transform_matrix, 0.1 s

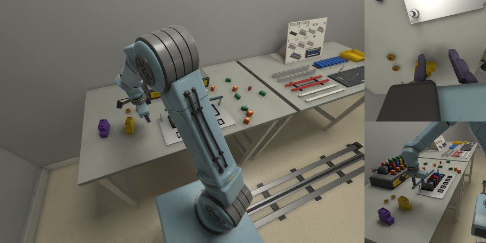R 524 155 110, 1 -14 -99, -100 -2 -1, 43. Base. Head -20 50. Camera 12 158 616, 60 -23 -77, -35 -94 0
matrix: 0.023 -1.000 0.014 0.524 -0.990 -0.025 -0.142 0.155 0.142 -0.010 -0.990 0.110; gripper: 0.043
base: 0.000 0.000 0.000
head: -0.358 0.872

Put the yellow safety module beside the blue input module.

matrix: 0.379 -0.924 0.044 0.528 -0.920 -0.381 -0.089 0.190 0.099 -0.007 -0.995 0.110
